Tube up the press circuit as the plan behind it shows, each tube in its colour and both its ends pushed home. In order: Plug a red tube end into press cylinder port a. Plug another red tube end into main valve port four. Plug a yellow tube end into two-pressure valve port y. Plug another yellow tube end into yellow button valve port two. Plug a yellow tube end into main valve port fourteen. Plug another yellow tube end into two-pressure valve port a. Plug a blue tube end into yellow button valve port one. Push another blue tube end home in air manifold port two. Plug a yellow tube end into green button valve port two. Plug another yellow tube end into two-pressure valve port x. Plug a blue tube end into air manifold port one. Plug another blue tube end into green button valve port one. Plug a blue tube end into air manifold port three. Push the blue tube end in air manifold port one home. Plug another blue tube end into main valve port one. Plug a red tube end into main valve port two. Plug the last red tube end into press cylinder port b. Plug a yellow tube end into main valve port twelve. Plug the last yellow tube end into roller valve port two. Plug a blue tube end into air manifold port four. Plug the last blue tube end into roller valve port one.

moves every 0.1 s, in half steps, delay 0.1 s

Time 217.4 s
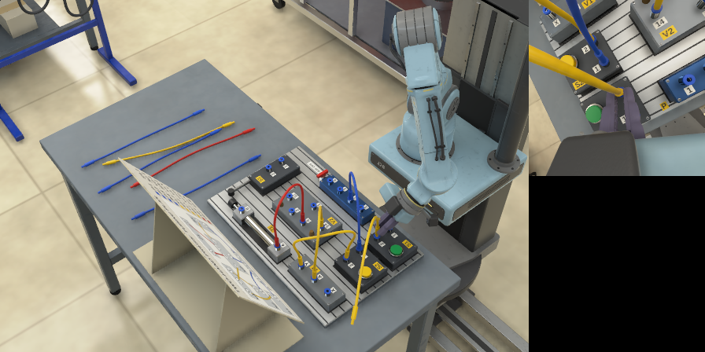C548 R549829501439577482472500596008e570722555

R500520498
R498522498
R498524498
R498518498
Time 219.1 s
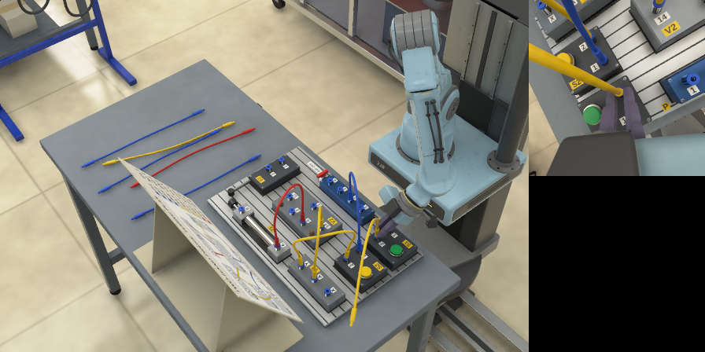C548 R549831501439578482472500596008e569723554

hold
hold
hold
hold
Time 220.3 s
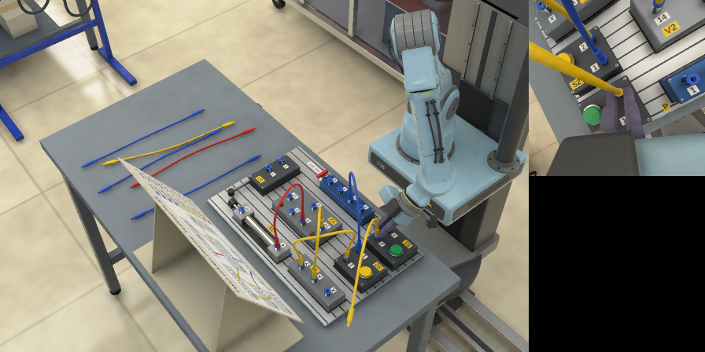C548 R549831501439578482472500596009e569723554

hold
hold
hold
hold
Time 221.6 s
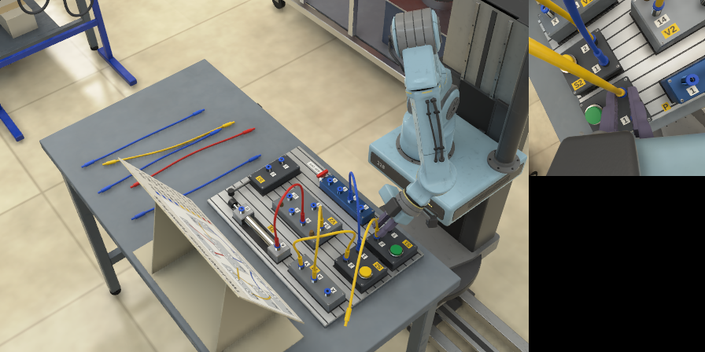C548 R549830501439577482472501596020e569723554

R504498500
R516482501500502498500
R530466499500506498500
R538448496499510494500
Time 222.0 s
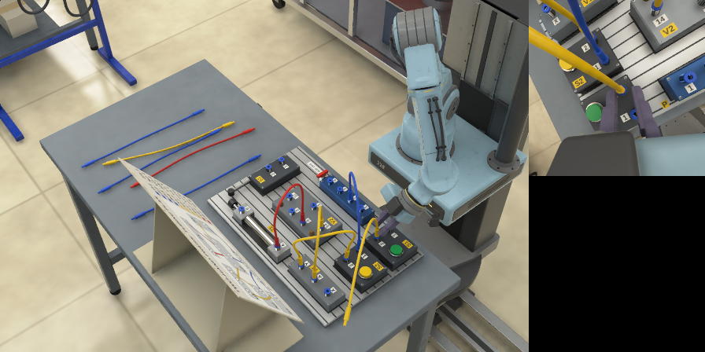C548 R552827501439577483474501596020e572721556

R539440488499516490500
R528446475499524488500
R516456460501526486500
R510464453501528484500
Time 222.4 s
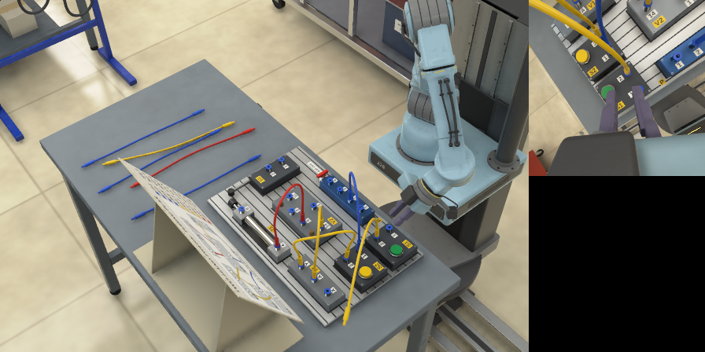C548 R559817498442581489485503599020e576718561

R510470455499528484500
R510474453499526484500
R508476453499526486506
R504480453499528486500
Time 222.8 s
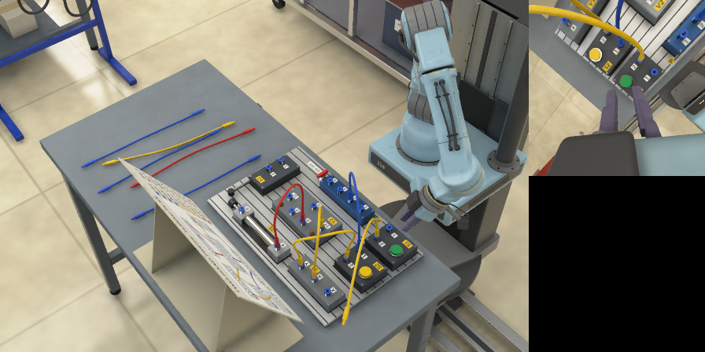C548 R561809487453588501509504600020e574722554

R502484454499528486500e479526464
R502486456497528486500
R500488456495528486500
R496490458493528489500
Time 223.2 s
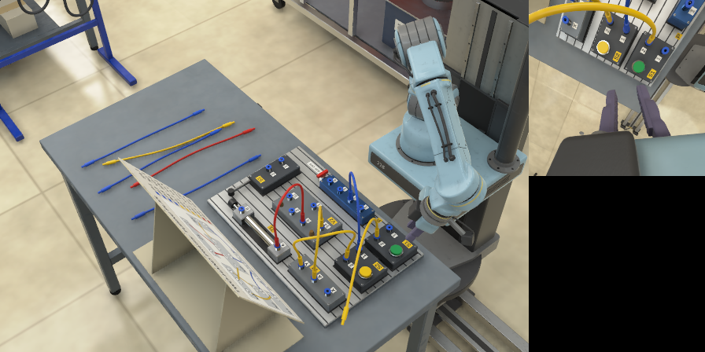C548 R562805478462592508529503596026e570726548

R492494461489528491500
R491496463486526495500
R491496467482524500500
R489498467478522502500
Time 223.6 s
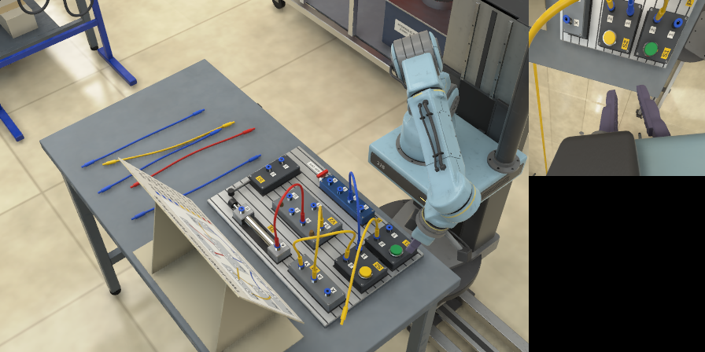C548 R561804469470595508548507587026e568730542

R487498467478522502500
R485496465478522504500
R485496463478522506500
R485496465478522506500
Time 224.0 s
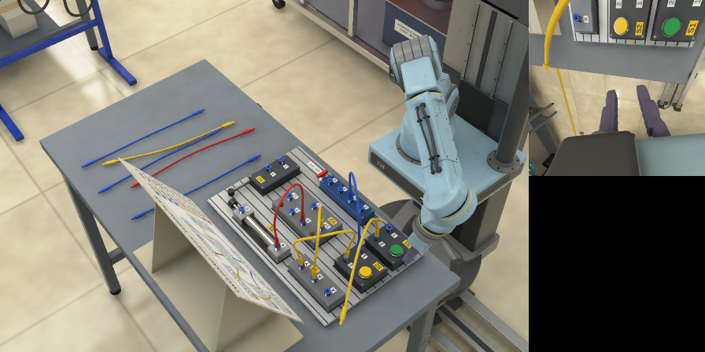C548 R558803462469595498563522575026e568732540

R481496466476522504500
R481498468476520504500e493508493
R481500468478520504500
R479498466478522504500
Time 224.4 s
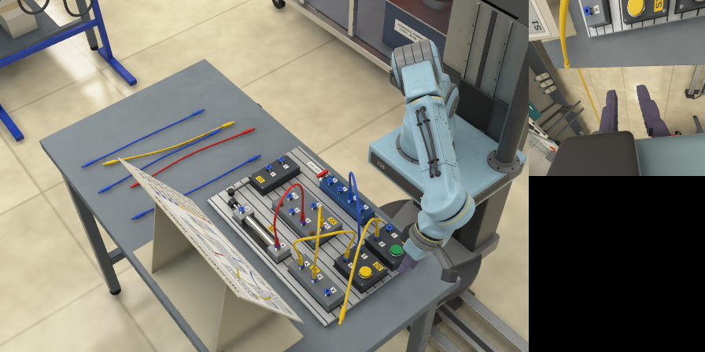C548 R553803453464592486574537556026e568734538

R477496466478522506500
R473500468478522506500
R473502468476522506500
R471498467476520506500
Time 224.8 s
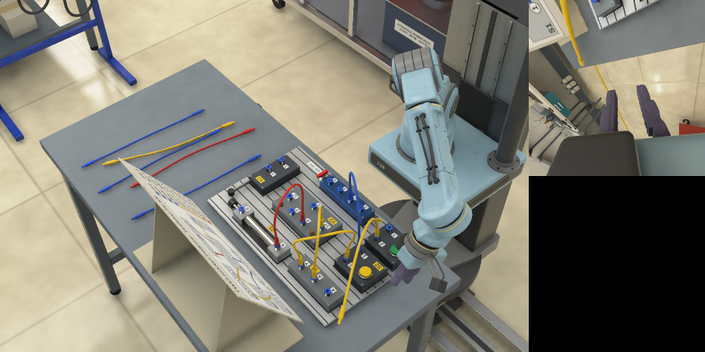C548 R549802447458588480580547538026e568736536

R467496465478520504500
R456498464478522504500
R453504466478520504500
R454512478484514503500
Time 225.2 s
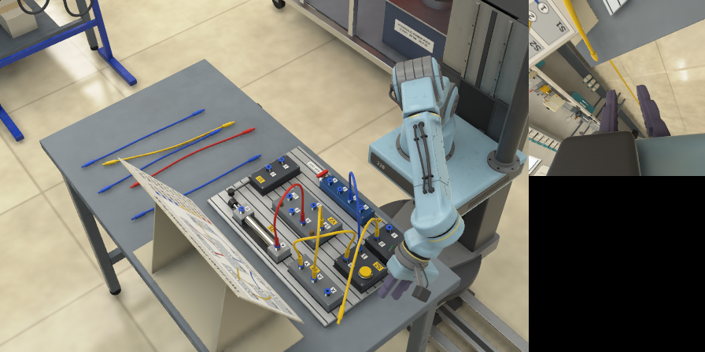C548 R539802438450582472582555513026e568740531

R451524491492508503500
R455524496494506503500e505508489
R462522502e519500490
R478514502
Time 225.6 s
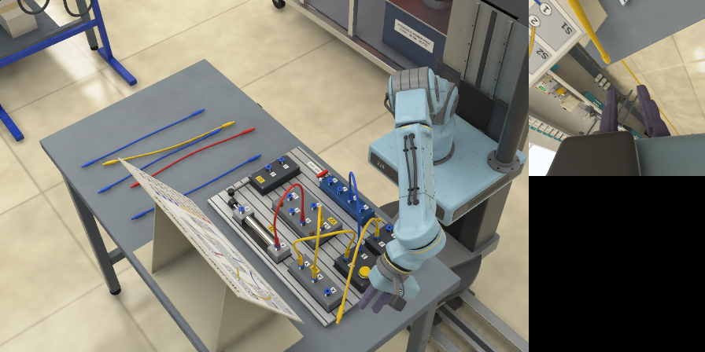C548 R529807436446579470582557504026e568742528

R486508503498500500500e508500497
hold
hold
hold
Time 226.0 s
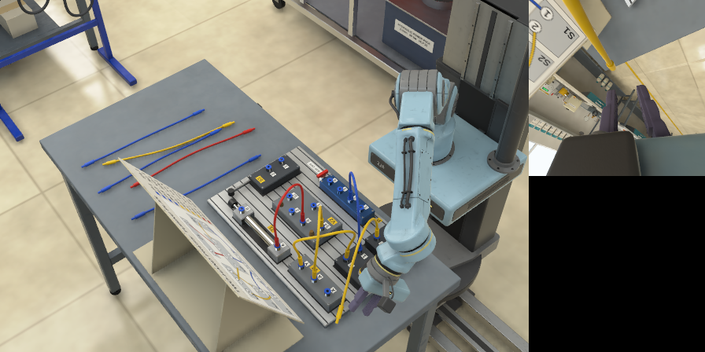C548 R527808436446578469582557503026e569742528

hold
hold
R502502498
hold
hold
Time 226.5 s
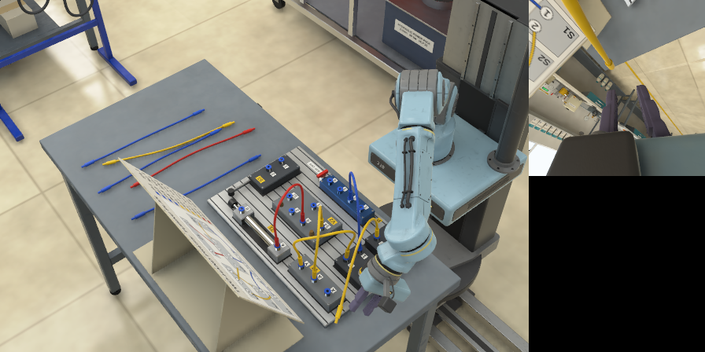C548 R527808436446579469582557503026e569742528

hold
R490500503502504502500
R478502506505506506500
R473508509507508509500
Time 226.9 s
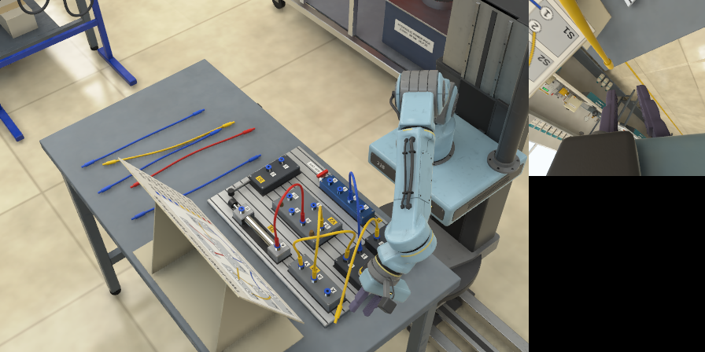C548 R526808436445578470582558503026e569743527

R471514513507508509500
R473524513505506506500e513508487
R477530510e521506486
R488524505
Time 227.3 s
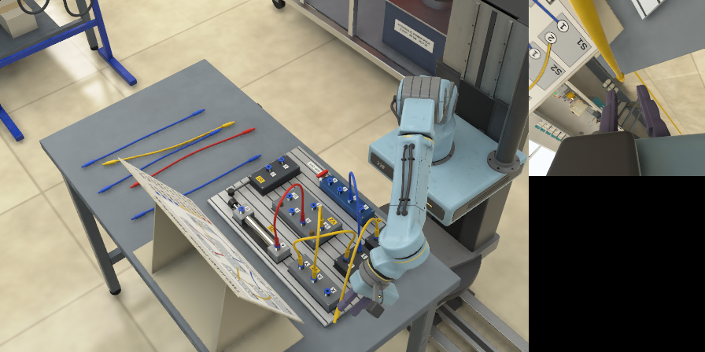C548 R519813439440576477578562501026e572745524

R492514505e512504495
R494506503
hold
R500500500
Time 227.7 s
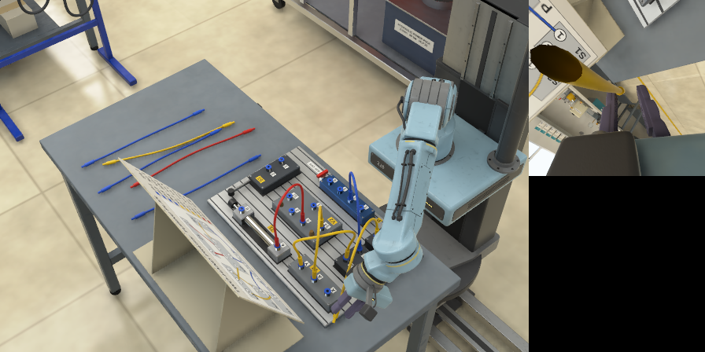C548 R518815440439576477578562501026e573746523

R500500500500500500474
hold
hold
hold
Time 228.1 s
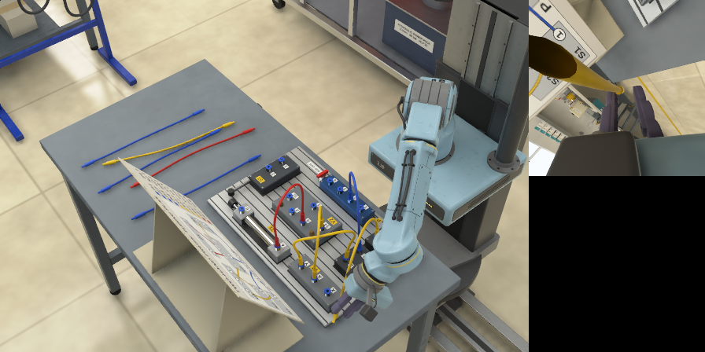C548 R518815440440576477578562501010e573746523

hold
hold
hold
hold
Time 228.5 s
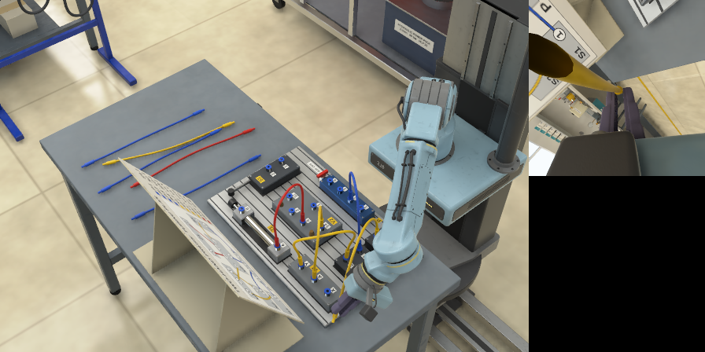C548 R518815440440576477578562501008e573746523

R498498504506500499500
R497498508516498499500
R495498511524498496500
R495498513528498495500
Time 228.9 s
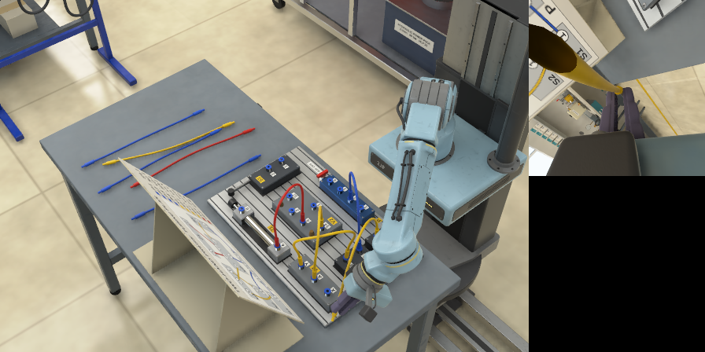C548 R518815440440578481578562505008e572747523

R495496514532498495500
R495494514532496495500
R494496517529496493500
R494496519529496493500
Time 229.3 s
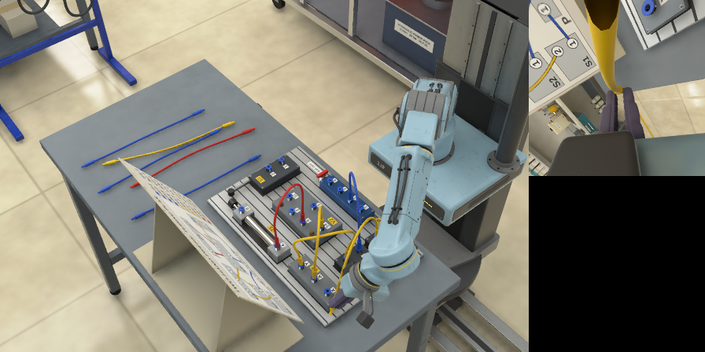C548 R517814443443582497580556520008e571751519

R494498519529496493500
R496500516529494493500
R496502516529494493500
R498504518529494491500
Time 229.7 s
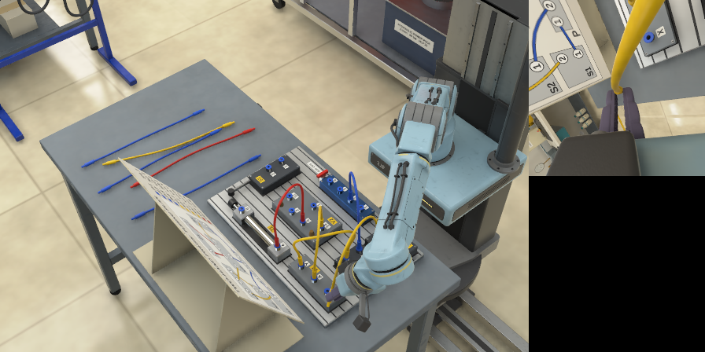C548 R515814448448584514582545535008e569757516

R498506520529492491500
R498504522529492491500
R498506524529490489500
R496510526527490489500
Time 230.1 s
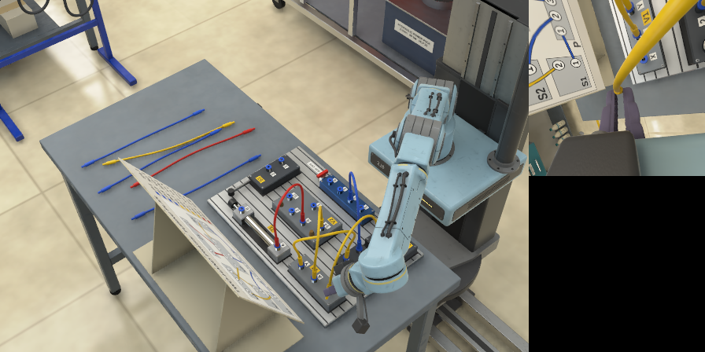C548 R515814453453582532582528550008e568765512

R497514534527490489500
R500522540527488487500
R502534540523488488500
R505544536519488490500
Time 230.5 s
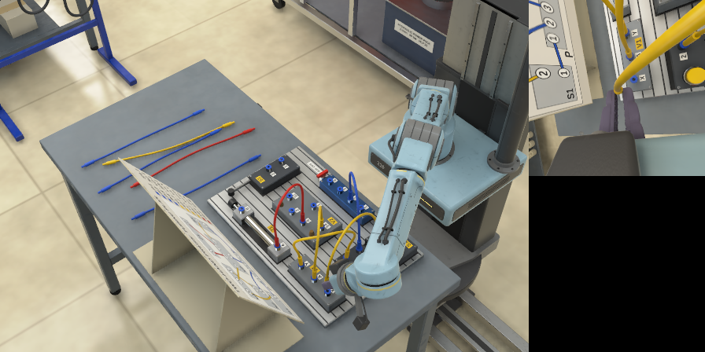C548 R515818459456579542579512560008e568765512

R506544522513492493500
R505536508508496495500
R500522502
hold
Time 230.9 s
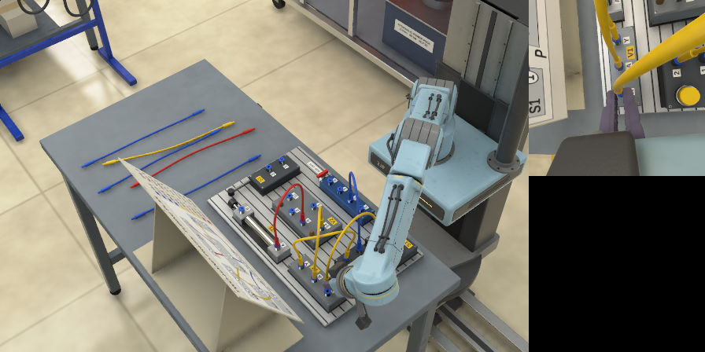C548 R515827464458577548576500565008e567765512

hold
hold
hold
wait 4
R502500496
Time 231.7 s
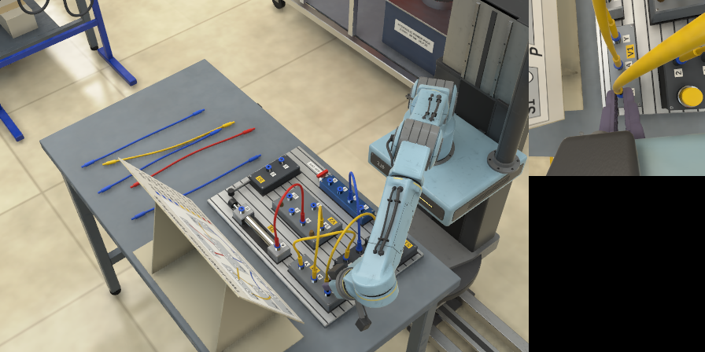C548 R515827464458577548576501565008e567765512

R503502492
R503502492500498500500
hold
hold
